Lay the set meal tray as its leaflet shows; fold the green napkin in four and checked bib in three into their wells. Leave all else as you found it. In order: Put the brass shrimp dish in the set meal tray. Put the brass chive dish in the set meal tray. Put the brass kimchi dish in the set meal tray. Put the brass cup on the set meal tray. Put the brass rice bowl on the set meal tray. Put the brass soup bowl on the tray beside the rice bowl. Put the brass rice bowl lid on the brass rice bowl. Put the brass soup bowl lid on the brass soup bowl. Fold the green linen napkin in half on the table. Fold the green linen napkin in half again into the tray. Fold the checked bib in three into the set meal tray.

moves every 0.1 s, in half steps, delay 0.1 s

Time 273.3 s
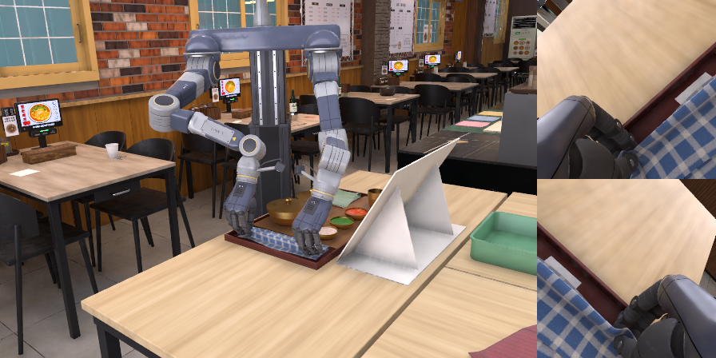C517 R479632553511598515450519416000t516543622i523554625m504551624r487547622l473549609e417552596 L519632520512598515572481567000t515454622i522444627m503448625r487453622l472451609e546582604

R499496502t501507496i498496497m500504500r499509501l498508501 L498496499t501494497i498508496m501498499r499491501l499493501
R497494501t500489501i499510500m500514501r499516501l498515501 L496494498t499514501i499489500m501487500r499484501l499480501
R496494498t500480502i499516500r500520501l500519500 L496492498t498523502i497484499m501485500r499475501l500481500
R496492498t500477503i499517500m500516501r501513499 L496492498t499527503i498484499m500483501r500482500l501484499
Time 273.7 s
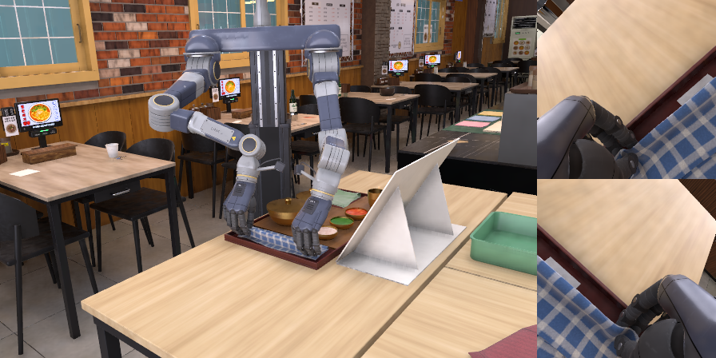C517 R478631552511598515450519416012t516535623i521562625m504562625r487562623l471563610e417551596 L519631519512598515572481567011t515464623i523437626m504438625r486438623l471435610e546582603

R497490497t500486502i500510500r501509499 L496490498t500515502i498491499r501491499l501491499
R495486496498500499500t500495500i500503500r500505499l501506499 L495488497497500501500r501498499
R495484496497500501500r500504500 L495484497t500499500m500499500
R495482497497500503500t500501500 L494480499497500503500t500499500
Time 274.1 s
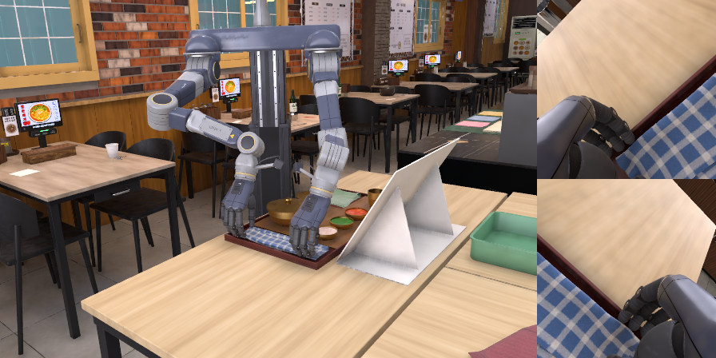C517 R478628551511598514450518416035t515522624i521572625m504572625r487571622l472573609e416550596 L518629518511598514572482567035t515479625i521428625m504428625r487428622l472426609e546581602

R496478498496500505500l500501500e501484494 L495476497496500505500
R496472498494500504500e502480492 L498474499496500505500
R498468499493500506500 L500468500494500504500
R496464498493500506500 L499464502493500506500
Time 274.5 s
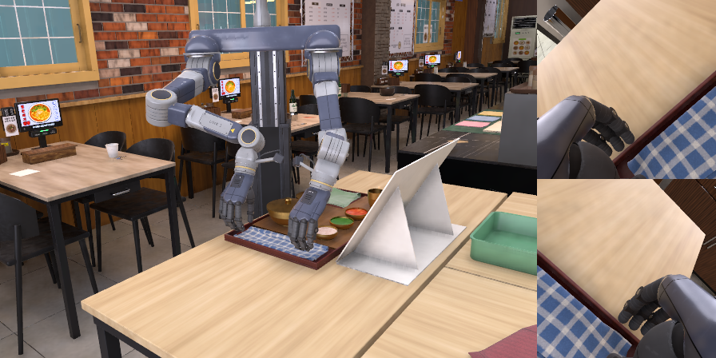C517 R477623550508599510449512415034t515522625i521571625m504572625r488572622l472574609e416546595 L517623517508599510572487568034t515478625i521428625m504429625r487428622l472426609e546582603

R498460499493500506500 L498460504493500506500
R499458502493500506500 L500458504493500506500
R504460502493500506500 L500460504493500506500
R504466502494500504500e506478492 L500468504494500504500
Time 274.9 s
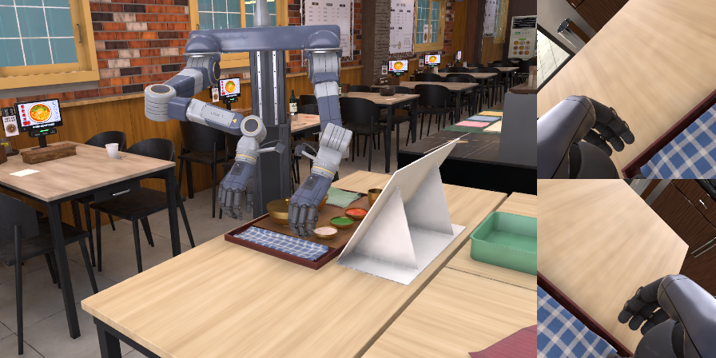C517 R476614550504600504449506414034t515522625i521571625m504572625r488572622l472574609e416542594 L517614518504600504573494568034t515478625i521428625m504429625r487428622l472426609e547583604

R503476503497500503500 L498476504497500503500
R500486504 L498486504
L499492502499500502500
hold
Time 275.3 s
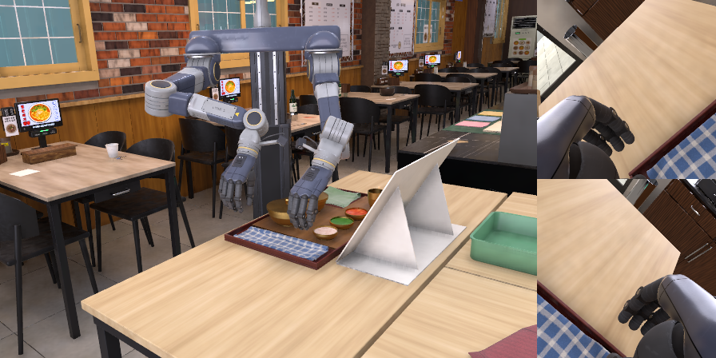C517 R477611550502600503449504414034t515522625i521571625m504572625r488572622l472574609e416540593 L517611518502600502573497568034t515478625i521428625m504429625r487428622l472426609e547583604

hold
R497486503497500501500t500496500i500504500m500504500r500504500l500504500 L498486504497500501500t500504500i500496500m500496500r500496500l500496500
R495470506496500505500t500488500i500512500m500512500r500512500l500513500 L497472505497500503500t500512500i500488500m500488500r500487500l500487500
R492456512493500506500t500480500i500520500m500519500r500519500l500520499 L498458510496500505500t500520500i500480500m500481500r501484501l501484499
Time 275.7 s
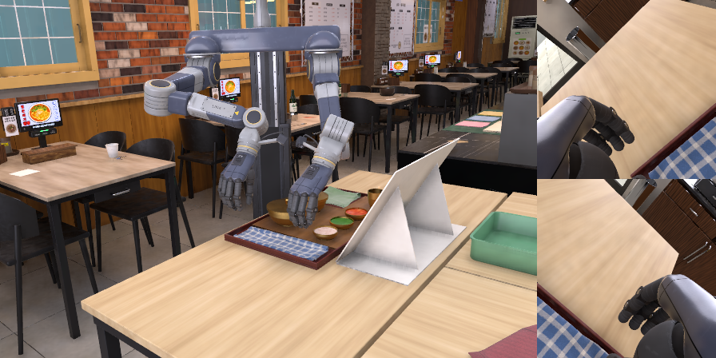C517 R476608550501600501448502414042t515519625i521576626m504576625r488576622l472578609e416539593 L516608518501600501573499568042t515482625i521424625m504424625r487424622l472421610e547584604

R492450516493500506500t500475500i500525500m500523501r500521500l500522495 L496446514493500506500t500525500i500475500m500475500r501479501l501482497
R486442520493500506500t500476498i500523498m500524500r500524500l500518493e489466499 L492440516491500505500t500524498i500477499m500476500r500477499l500484494
R485438524492500507500e489460499 L490438517492500507500l500488495
R482438529492500507500 L488438521492500507500r500490499l499491496
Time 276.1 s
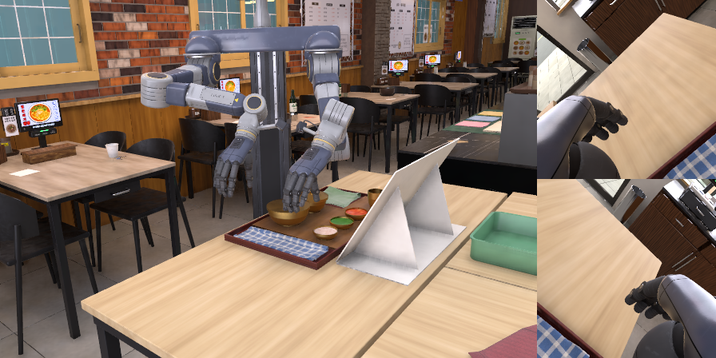C517 R473596554496600495449494414096t515491624i521604624m504604626r487604622l472603603e413532593 L515596521496600495573506568096t515510624i521395624m504396626r488397622l472400605e547584605

R481442533492500507500i500502500l500501500 L487438525492500507500
R477444536492500507500l500501500 L483442527492500507500
R475446539492500507500e484464506 L480444530492500507500e498498499
R475448541492500507500e489442506 L480446535490502507500e500500504
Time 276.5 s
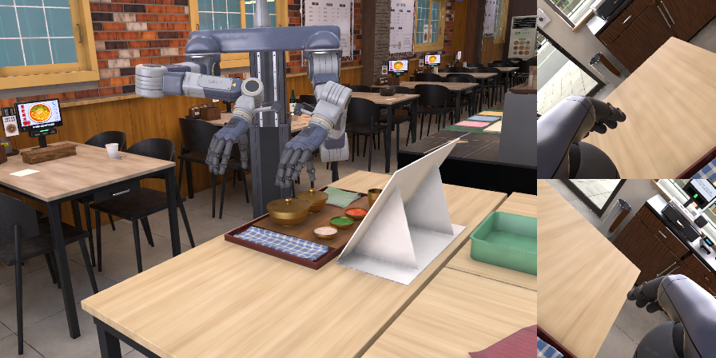C517 R468583561491599489449486415096t515488623i521606624m504606625r487607622l472604602e410525594 L511583526491599489572514568096t515512623i521394624m504394626r488393622l472397603e547585605

R475450539490500507500e496422509 L481450537490502507500
R475454541492500507500e500416513 L481456537492500507500
R475460539492500507500e504420515 L482460534492500507500
R479468532493502506500e502446514 L485466528493500506500
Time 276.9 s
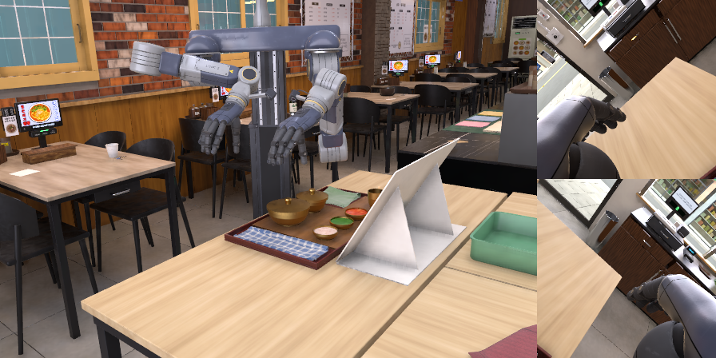C517 R463573569486597482450477416096t515488623i521606624m504606625r487607622l472604603e409507597 L507573533486597482571523566096t515512623i521394624m504394626r488393622l472397603e546586608

R484478526496502505500e498474508 L489476524496500505500
R492488514498500504500 L493490515
hold
R501500503
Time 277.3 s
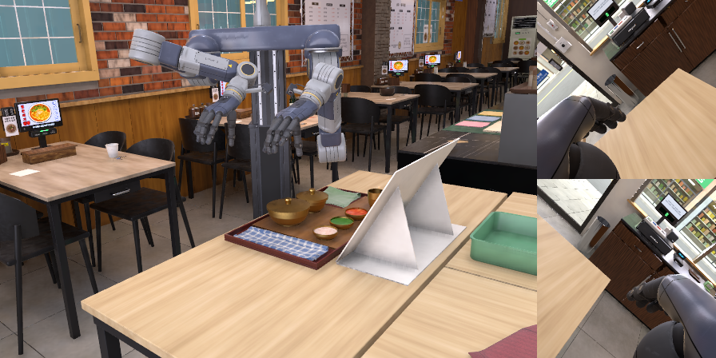C517 R460570572484597480450474417096t515488623i521606624m504606625r487607622l472604603e409504598 L505570536484597480571526566096t515512623i521394624m504394626r488394622l472397603e545586609

R501500503
hold
hold
hold
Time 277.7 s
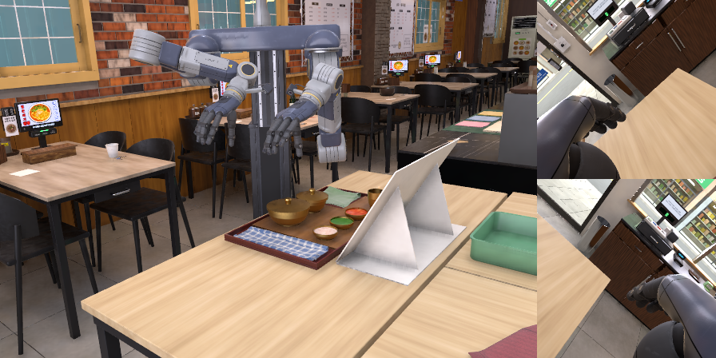C517 R460570572484597480450474417096t515488623i521606624m504606625r487607622l472604603e409504598 L505570536484597480571526566096t515512623i521394624m504394626r488394622l472397603e545586608

hold
hold
hold
hold
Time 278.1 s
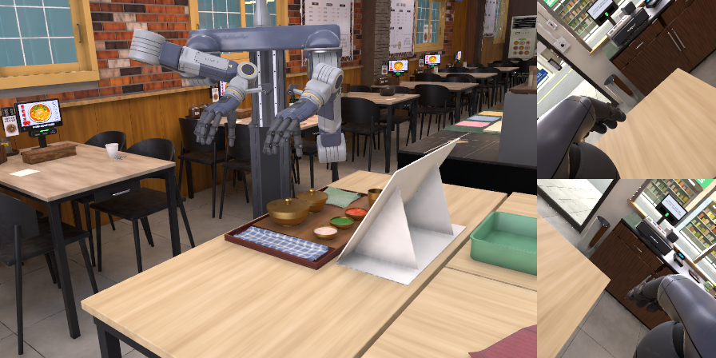C517 R460570572484597480450474417096t515488623i521606624m504606625r487607622l472604603e409504598 L505570536484597480571526566096t515512623i521394624m504394626r488394622l472397603e545586608

hold
hold
hold
hold
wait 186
done
